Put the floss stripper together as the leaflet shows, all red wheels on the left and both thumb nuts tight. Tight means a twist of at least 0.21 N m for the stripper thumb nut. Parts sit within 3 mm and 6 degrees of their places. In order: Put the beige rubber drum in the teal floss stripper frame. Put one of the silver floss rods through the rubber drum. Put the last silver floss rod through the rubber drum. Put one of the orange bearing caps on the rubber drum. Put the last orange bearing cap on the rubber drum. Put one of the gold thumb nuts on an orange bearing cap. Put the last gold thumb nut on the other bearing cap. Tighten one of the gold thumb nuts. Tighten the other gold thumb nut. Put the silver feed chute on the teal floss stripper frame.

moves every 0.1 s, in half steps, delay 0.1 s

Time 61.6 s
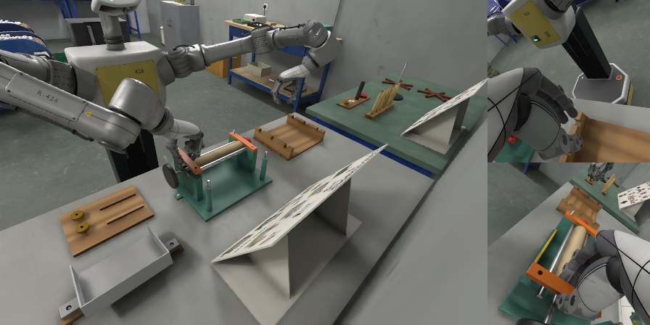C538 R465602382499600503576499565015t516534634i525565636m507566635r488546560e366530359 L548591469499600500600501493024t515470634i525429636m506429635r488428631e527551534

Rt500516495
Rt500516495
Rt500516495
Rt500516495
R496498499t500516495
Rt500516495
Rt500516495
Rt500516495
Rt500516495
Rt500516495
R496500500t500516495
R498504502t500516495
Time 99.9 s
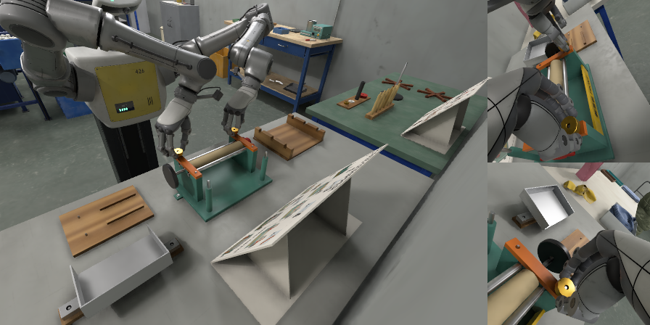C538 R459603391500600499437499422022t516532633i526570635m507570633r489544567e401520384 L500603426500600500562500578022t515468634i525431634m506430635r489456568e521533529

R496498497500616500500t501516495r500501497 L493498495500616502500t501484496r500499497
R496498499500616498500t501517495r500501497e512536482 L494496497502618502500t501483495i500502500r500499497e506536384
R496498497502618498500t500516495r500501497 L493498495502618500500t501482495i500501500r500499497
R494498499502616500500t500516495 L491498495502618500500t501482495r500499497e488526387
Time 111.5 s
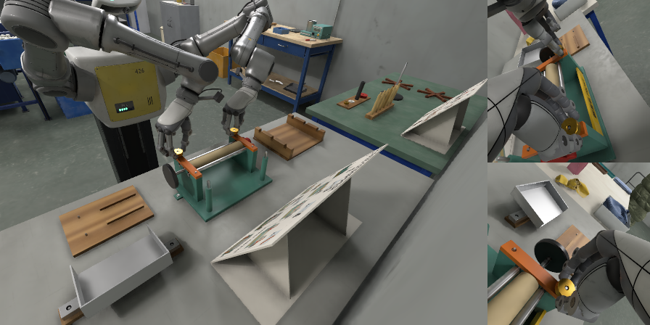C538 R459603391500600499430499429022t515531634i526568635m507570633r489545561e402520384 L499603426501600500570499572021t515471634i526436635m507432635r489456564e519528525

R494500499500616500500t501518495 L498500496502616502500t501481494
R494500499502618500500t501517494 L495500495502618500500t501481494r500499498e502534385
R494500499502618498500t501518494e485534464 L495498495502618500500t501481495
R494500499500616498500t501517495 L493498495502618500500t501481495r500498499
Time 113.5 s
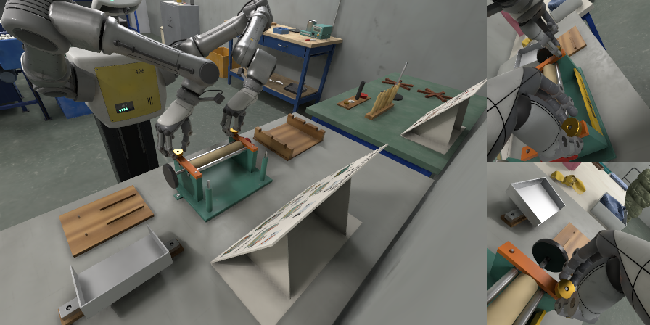C538 R459603390499600500441500420025t515528635i526569636m507569636r489544572e400519384 L500603425500600501559499581027t515473635i526428635m507432636r489456571e516523526

R498498502500468498500t501508499i499494499m500498499r500500499 L494498501498468500500t502479494m499510495r500500497
R498498500500528498500t501514497i499491498m500494497r500500497 L494498501498528498500t502479494i499505499m499513495r500500497e529538503
R502500502500564500500t502518495i498489497m500493496 L498498502498566500500t502479494r500500497
R500500500500586500500t501515496i499491497m500494497r500500497 L498498500500586500500t502479494r500500497e552578465
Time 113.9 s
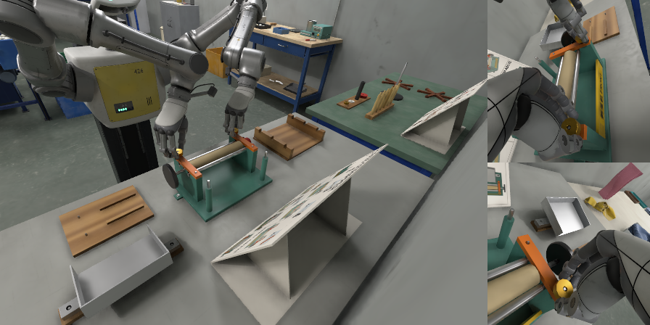C538 R459603391500600500459500409022t515529635i526568636m507567636r489544570e398518383 L500603426500600500540500591021t515471634i525434634m506432636r489456568e512517528

R498500500500604500500t501515495i498490496m500492496r500500497 L496498499500604500500t501480494r500499497
R498500498500614500500t501517495i498488496m500491496r500500497e534540498 L494498497500616500500t501481494i499506498r500499497e531558407
R498500498500616500500t501518494r500500497 L494500497500618502500t501480494i500505498r500499497
R498498498500616498500t501518495r500500497 L494498497502618502500t501480494r500499497e504536387
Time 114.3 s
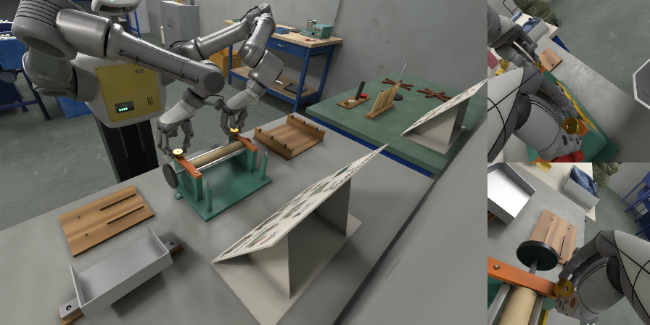C538 R459603390499600499408499460021t515530634i526568636m507567635r489544566e405524383 L500603426501600499591500541021t515470634i525433635m506432636r489455563e521532517

R498498496500616498500t501518495r500501497 L493498495502618500500t501480494m500511495
R496498497502618498500t501517495r500501497e475528459 L493498495502618500500t501480494i499504499r500499499e487522393
R496498497502618500500t501516496 L494498497502618500500t501481495m500510496e478510402
R496500497502618498500t500508498i499494498m500496498r500499500 L492498497502618498500t500491498i499502499m500505498e473502415
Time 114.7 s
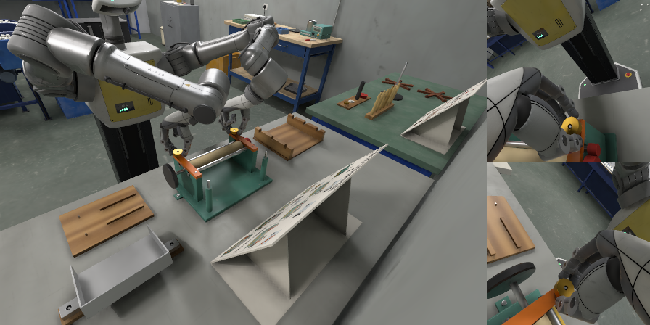C538 R459603390499600499410500544021t515531634i527568636m507567635r489545563e402531377 L500603426499600499590500456021t515470634i526433634m506433636r489454561e521538496

R496500499502616498500t500501500i500501500m500500501r500499502 L492498497502616498500t500501500i500501500m500501500e473502431
R494498497502558498500t500499500m500501500 L490498497502556498500i500500499m499500500r500501500e475484461
R494498497502464500500m500501500r500500501 L492498499502464498500t500501500i500500499m500499500e490480499
R498500500500404500500t500499500i500501500m500500499 L500498502500404498500t500501500i499501499e512494535
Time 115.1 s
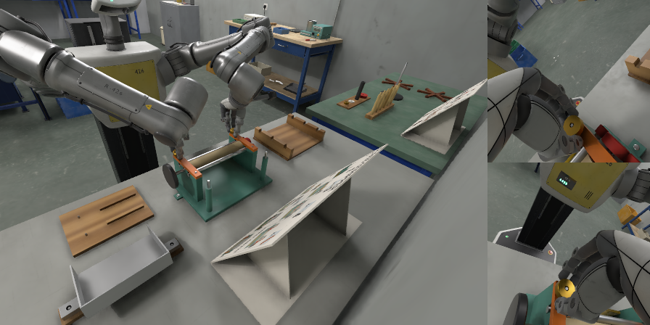C538 R458603389499600500460500591024t515529634i527569636m507569636r489544564e391530369 L499603426499600500541500409024t515472634i526431635m506433636r489454561e516537485

R502500502500386500500i500502500m500500499 L504500503500386500500t500502500i499501500m500497500
R500498502500384500500t499495500i500506500m500504500r500500501e558496545 L500498502500384502500t499505500i500496501m500494500r500500501e521496574
R496496500498384500500t500497500i499505500m500505500r500500506 L496496502498384502500t500502500i500494501m500494499r500501508e521496588
R494496501496384500500t501505500i499494500m500499500r500500508 L494496503498384500500t501493500i500497501m501507499r500502511
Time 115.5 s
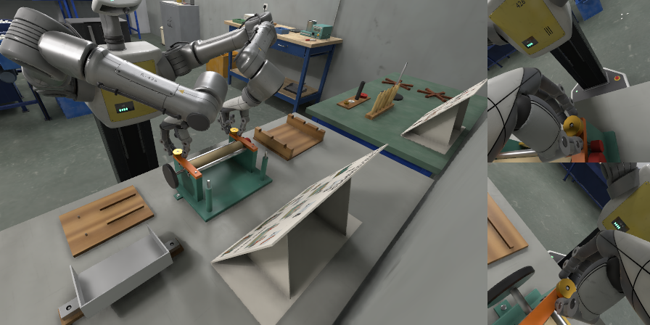C538 R459603389500600501407500536028t515528634i527572636m507572635r489544564e403531377 L499603426500600501593500464028t514474634i526430635m506429636r489455561e519534496

R496496502496384500500t501506500i499494500m500499500r500500506e512456545 L496496502498384500500t501493500i500499501m501506500
R496498502498384500500t501506500i500494500m500499500e497444543 L496496502498384500500t500498500i500499500m500505500
R494496503498384500500t500501500m500499500 L496496502498384500500i500499500m500504500
R494496501498396500500t501507498i499494498m500496499r500500499 L494496501496396500500t501492498i499504499m500504498r500500499
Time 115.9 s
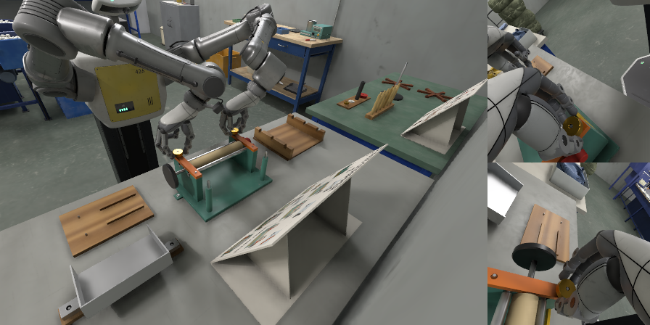C538 R460603390500600500412500452026t515529635i526570636m507573636r489544571e404521385 L500604426500600501587499549027t515472635i526426636m507432636r489457571e520529518

R496496499498412500500t501515496i498490497m500492497r500500497e468474498 L494498501496414499500t502485496i499508498m500508496r500500497e459438539
R498498498500424500500t502520494i498489496m499491497 L496498500498424498500t502478494i499510497m499512494
R496498499500456498500t502520494m499494497r500500497 L494496501498456498500t502480494i499507498r500500497
R496498499500514498500t502520494i499488496m500494498r500500497 L494496499498514498500t502481495m499513495r500500497e514520500
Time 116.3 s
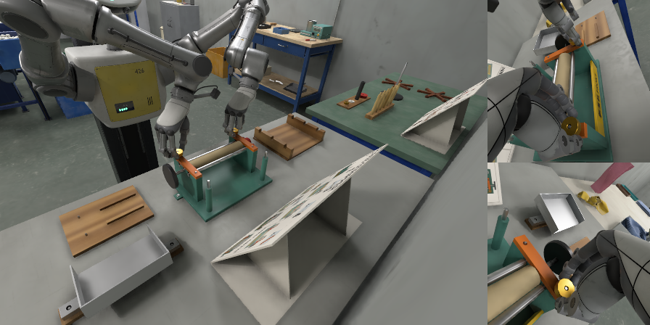C538 R459603391499600500463499407022t515530634i525568636m507569634r489544569e397515385 L500604426500600501536499593023t515470634i525432634m507431636r489457569e511516527

R498498500500560500500t502520494r500500497 L496498500500560500500t502481495i500503500r500500497
R500498498500584500500t502520494i498489497m500496499r500500497 L498498502500584500500t502480495i500502500r500500497e557582473
R498498498500602500500t502520494m500495498r500501497 L496498500500602500500t501481495r500499497
R496498499500614500500t502519495r500501497e538540499 L494498499500614500500t501482495i499504499r500499497e534560415
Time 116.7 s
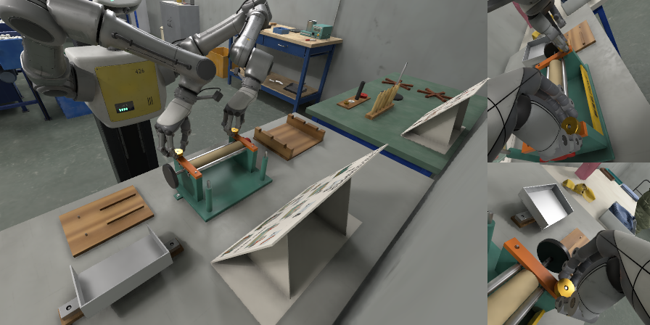C538 R459603390500600500429500430022t515530634i526568636m507569634r489544565e403520386 L500603426501600500571499571022t515469634i525432634m507431636r489457565e520529523

R498500496500616500500t502519495r500501497 L496498499500618502500t501481495r500499497e519548397
R496498499500618500500t501519494 L494498497500618502500t501481494
R496498499500618500500t501519495m500494498r500501498 L494498497502618500500t501481495m499513494r500499498e498532385
R496498497500618500500t501519494 L492498497502618500500t501481494e486522389
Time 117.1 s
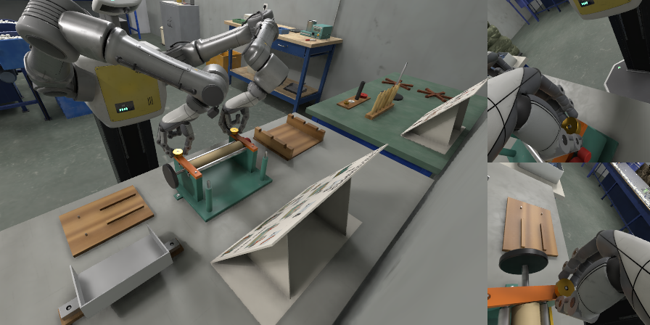C538 R459603390499600499400499498022t515531634i526568636m507569634r489545562e406525383 L500603426500600499600500503022t515470634i525433634m507432636r489456562e522536508

R494498499500618498500t501518495i498488496r499501499 L490498497502618500500t501481495r500498499e479516400
R496498499502618498500t501510497i499493498m500496499 L490498497502618500500t500489497i500502499m500507497r500499500e473506411
R494498499502618498500t500501500i500499500m500499500r500500501 L490498497502620498500t500499500i500499500m501500500r500501501e475504427
R494498499502574500500t500499500i499501500m500501500r501499501e451508464 L490498497502574498500t500500499m500499500e476486453
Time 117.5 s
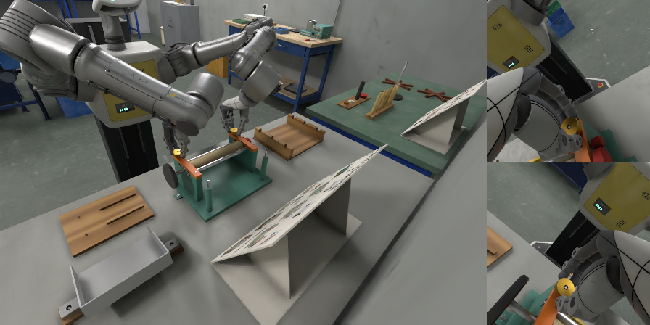C538 R459603389499600499434500575022t515531634i527568636m507569635r489546560e397528374 L500603427499600499567500425022t515471634i525433634m507432636r489454561e519538489

R496498499502484500500 L490498497502484500500t500501500i500499500m500499500e487480490
R498500500502412498500t500499500i500502500m500501500 L496498500502414500500m500498500e507494527
R502500504500388500500 L504500503500388500500i499500500m500498500
R503498506498386502500t499496500i500505500m500504500e562500547 L504500503500384500500t499503500i500496500m500495500e521496572
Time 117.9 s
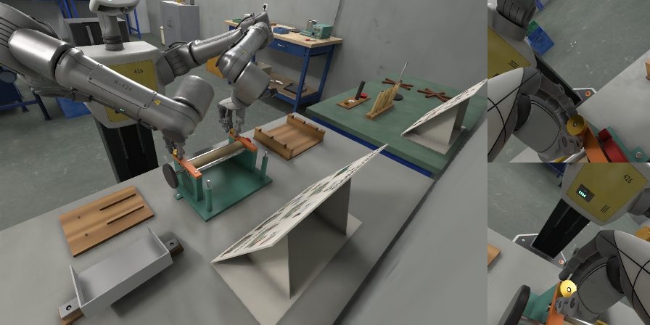C538 R458603388500600500434500575025t515529634i526570636m507572635r490545561e397530373 L498603426500600500566500425026t515473634i525431634m507431636r489455562e517535488

R499498504498384502500t499494500i500508500m500508500r500499504 L499498504500384500500t499506500i500491501m500491500r500501504
R494496501498384500500t501505500i499493499m500501500r500498510 L496498502498384500500t500498500i501496501m500505500r500501510e520500598
R494498501498384500500t501507500i499493499m500501500e512470535 L496496502498384500500t500497500i501497501m500506500
R496498502498384500500m500501500 L498496502498384500500t500497499i500499500
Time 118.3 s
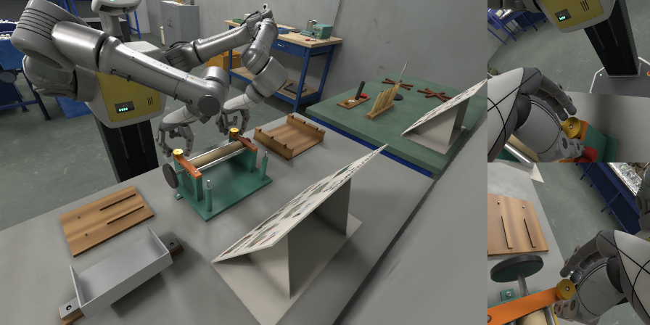C538 R459603389500600501401501487030t515528635i526571636m507576635r490543568e405525383 L499604426500600501599499514033t514475635i525424635m507428636r489457568e521532512

R496498502498384500500t500501499i500498500m500502500 L496496502496384500500m500504499e481460593
R494496501498394500500t501508498i500496499m500496499 L494496501496394500500t500499500i500501500m500501499
R494496501498410500500t501515496i499492498m500492498r500500497e470470500 L494496501496410499500t501492499i500504500m500505498r500500499e459438543
R496498500498422500500t502521494i498490497m500490497 L496498500498422498500t501485497i500507499m499508497r500500497
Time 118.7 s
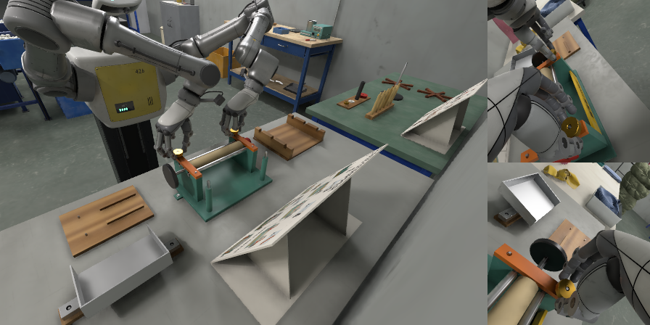C538 R459603390500600500436500424028t515528634i526568636m507577635r490543571e401519384 L499604426500600501564499577030t515473634i525423635m507431636r489456571e517525525

R496498500498436500500t502520494r500500497 L494496501498438498500t502480495i499509498m499510496e432408488
R496498499500464498500t502519494i498489496r500500497 L492496501498466498500t501482495r500500497
R496498499t502519494r500500497 Lt501482495m499513495r500500497
Rt502519494r500500497 Lt501483495r500500497
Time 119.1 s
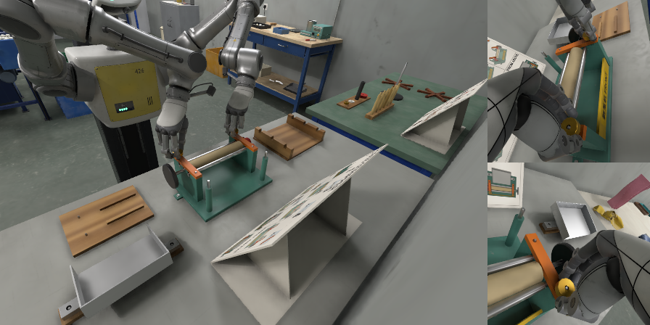C538 R459603391500600499476499403022t515531634i526569636m507570633r490543568e395515383 L499603426499600500525500597023t515470634i525432634m507430636r489456568e506509526

Rt501519495r500500497 Lt501483495m499514494r500500497
R496498499500510500500t501513497i499491498m500499500r500501497 L498498500500508498500t501483495r500499497
R496498499500540500500t501513497r500501497 L498500498502536498500t501483495r500499497e554568509
R496498500500566500500t501515496 L498498500502564500500t501483495r500499497e571594501
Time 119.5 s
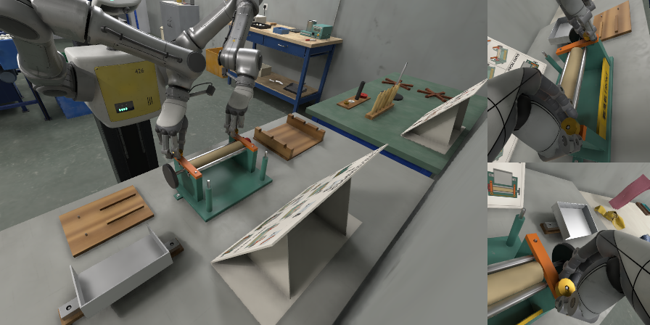C538 R459603391500600499474500404023t515530634i526568635m507570633r490543563e395516383 L499603426500600499527501596022t515470634i525433634m507430636r489456564e506510527

R496500500500580500500t501517495i498490497m499497499r499501498 L500498500500582502500t501483495m500512495
R494500499500596500500t501518495m499495499 L498498498500598500500t501484495i500502499r500499498e548576448
R494500499500610500500t501518494i498489496r500502499 L496498497500612500500t500484495
R494500497502616500500t501519495m500496499r500502499e527544489 L493496495500618502500t500484496r500498499e524552398
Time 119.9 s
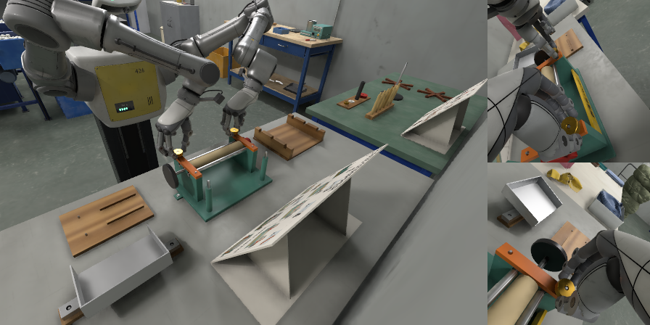C538 R459603390500600499418499443022t515531634i526568636m506570634r489545561e404523384 L500604426501600500582499558022t515469634i525432633m507431636r489455561e521531519

R496500499502616500500t501519495 L493496495500618502500t500484496e510540388
R496498499502616500500t501519495 L493496495502616502500t500483496e498532385
R494500499502616500500t501518495 L493498495502616500500t500483495
R494500499500614500500t501518494 L491498495502618500500t500483495i499502500e481520398
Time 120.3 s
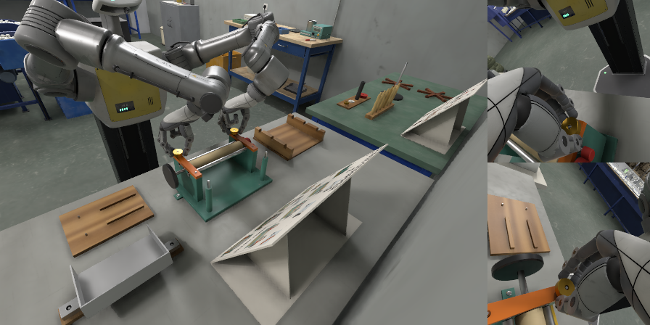C538 R459603389499600499404499527021t515532634i527568635m506570634r489547560e403530378 L500603426499600499597500475022t515470634i525432633m507431636r489453560e522538499

R494498499500616498500t501512497i498493498m500498499 L492496497502618500500t500489497i499501500m500508497e472502407
R494498499502616498500t500503500i500498500m500499500 L490496497502618498500t500498500i500501500m500502500e474502423
R494498501504588498500t500499500i500501500m500501500 L490496497502590498500t500501500i500501499m500499500e473488447
R494498501502502498500 L492498499502502498500t500501500i500500499e484480484
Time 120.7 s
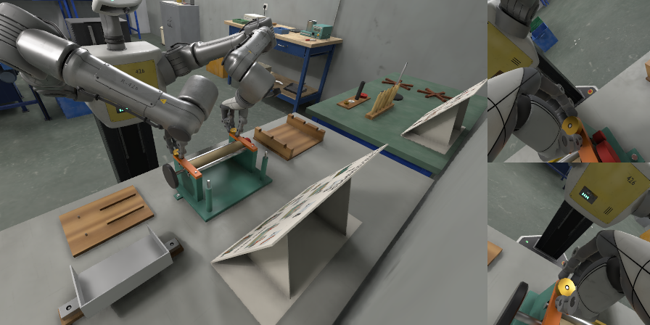C538 R458603389498600500455500590023t515531635i527569636m506571634r489547560e391529370 L499603426499600499545500411024t515471634i525430634m507432636r489453560e517537485

R496500502502422498500t500499500i500502500m500501500 L496498500502422498500t500501500m500498500
R505500505500388500500t500499500e574512543 L504498503500390500500t500501500i500501500m500498500
R505500505500384500500t500497500i500504500m500503500 L504500503500384502500t499503500i500497500m500496500
R499496506498382500500t499493499i500508500m500507500r500498504 L499496504498382500500t499505500i500492501m500492500r500502504
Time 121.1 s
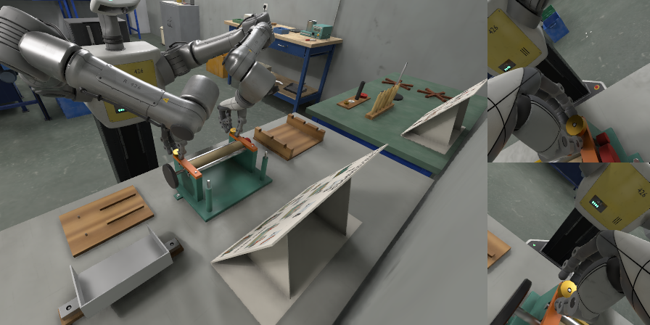C538 R458603388500600500422500563026t515529635i527570636m506572634r489547560e399531374 L499603425500600500578500437026t515472634i525430633m507430636r489453560e518535490

R494496503498382500500t501504500i499496500m501502501r500497512e534478544 L494496503498382500500t501497500i500494502m500504500r500504511
R496496502498384500500i499494500m501502501 L496496502498384500500t501494500i500495502m500506500r500503510e513494601
R498498500498382500500t501506500m500502501r500499507 L496496502498384500500i500498501m500506500
R498498500498382500500t500501499i499495499m500502500 L496498502498384502500t500499500m500505500e485466593
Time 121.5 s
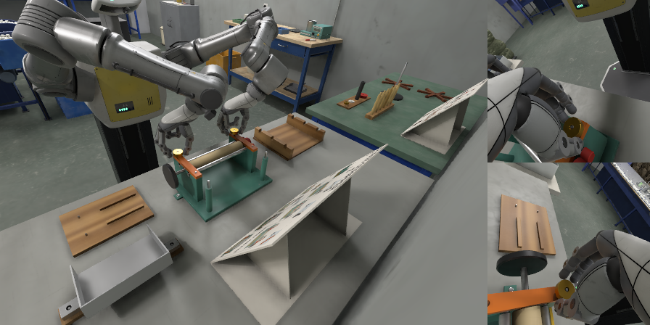C538 R459603390500600501404500471028t515529635i526569636m507576635r489544571e404524383 L499603426501600501595499530030t515473635i525422636m507431636r489457570e521532516

R496498502498388500500t501506498i499497499m500498499 L494496501496390500500t500497499i500502500m500503499
R494498501498404500500t501513497i499493498m500493498r500500497e470468502 L494496501496406499500t501489497i500506499m499506497r500500499e460438549
R496496500498418500500t502521495i498490497m500490498 L494498501498420500500t502482495i499509498m499509495r500500497
R496496500498436500500t502521495i498489497r500500497 L496498500498436500500t502480494i499508498m499510495e439416495
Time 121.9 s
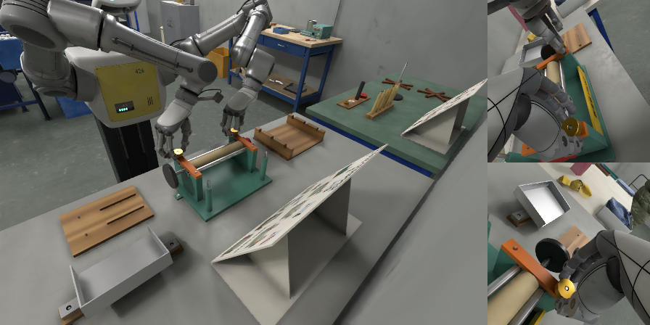C538 R459603390500600500445500416026t515529634i526569636m507575634r489544571e400518384 L500603426500600501554499584028t515472634i525424635m507431636r489457571e515522527

R496498499500490498500t502519495r500500497 L494496499498490498500t501482495m500511496r500500497
R496498499500546498500t501518494i498488496r500500497 L496496499498546498500t501483495m499513495r500500497e544562501
R500500498500574500500t501519494r500500497 L500498500498574500500t501482495m500511496r500500497
R498498498500592500500t501519494r500501497 L498498500500594500500t501482496r500499497e551576455
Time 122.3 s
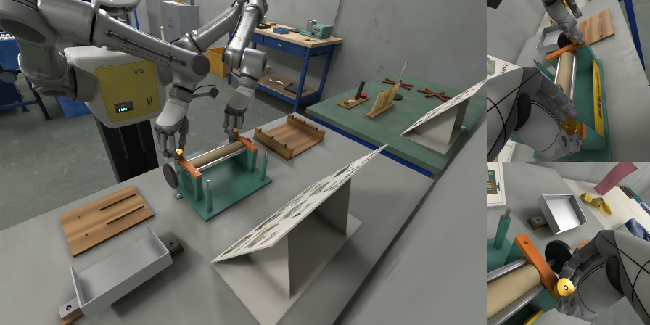C538 R459603391500600499454499411022t515531634i526569636m507569633r489544567e399517384 L500604426500600500545500589022t515470634i525432634m507431636r489457567e513519528

R496498497500608500500t501518495r500501497 L496498499500610500500t501483496r500499497
R496500497500614500500t501518495r500501497e529542490 L494498497500618502500t501484496i500502500m499513495r500499497e526554402
R496500499500616500500t501519494r500501497 L494498497500620502500t501483495m499512495r500499497
R494498499500616498500t501519494 L491498495502618500500t501483495e500534385
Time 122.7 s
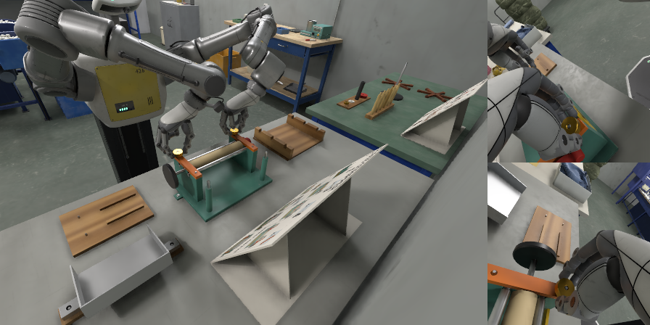C538 R459603390499600499405499468022t515531634i526569636m507570634r489545563e405525384 L500603426500600499594500533022t515469634i525431634m507431636r489455563e522533515

R494498497502616498500t501518494r500501498 L491498495502618500500t501483495r500499498e490526388
R494498499502616498500t501518495r500501499 L491498495502618500500t501483495r500499499e483522395
R494498499502616500500t500514496i499491497e452512456 L489498495502618500500t501487497m499509497e476510406
R494498499502618500500t500505499i500497499m500499500 L490500497502618498500t500496499i500501500m500503499e474506421
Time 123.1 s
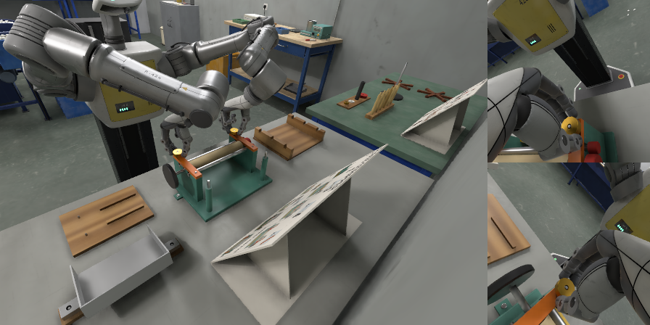C538 R459603389499600499415500552022t515531634i526569636m507570634r489546560e401530376 L500603426499600499586500449022t515469634i525431634m507431636r489454560e521538495

R494498499502602498500t500499500i500501500m500501500r500499501 L490500497502602498500t500501500i500499500m500499500r500501501e472492439
R494498499502520498500 L490500497502522500500e481482474
R494498501502432498500i499501500m500501500 L492500499502434500500i500499500m500499500
R502500504500392500500t500500499i500502500m500501500 L502500504500394500500t500501500
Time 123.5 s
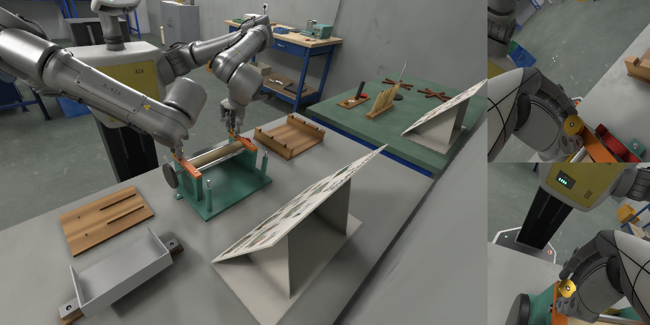C538 R458603389499600500456500590025t515529634i526570636m507572634r489545561e392529370 L498603426500600500544500410025t515471634i525429635m507430636r489455561e516536485

R505500505500384500500t500498500i500504500m500502500e568502548 L505498505500386500500t500503500i500498500m500497500
R501498506500384500500t499494500i500508500m500507500r500499503 L501498506500384502500t499506500i500493501m500493500r500501503
R497496504498384500500t500499500i500497500m500500501r500498510 L497498504498382502500t500500501i500499501m499504499r500502510
R496496502496384500500i500494500m500497501e521474538 L496498502498384500500t500499500i500502501
